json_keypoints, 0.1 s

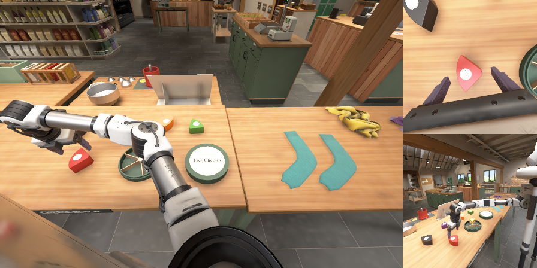R 425 653 92, 20 13 -97, 55 -84 0, 94. Base. Head 21 45. Camera 246 29 572, 66 25 -71, 36 -93 0
{"arm": {"points": [401.1, 637.6, 208.5, 393.5, 701.2, 92.0, 456.1, 605.4, 91.8]}, "base": [0.0, 0.0, 0.000], "head": [0.366, 0.786]}

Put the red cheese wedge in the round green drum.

{"arm": {"points": [395.5, 650.6, 195.3, 395.3, 714.0, 78.4, 448.4, 612.6, 79.4]}}
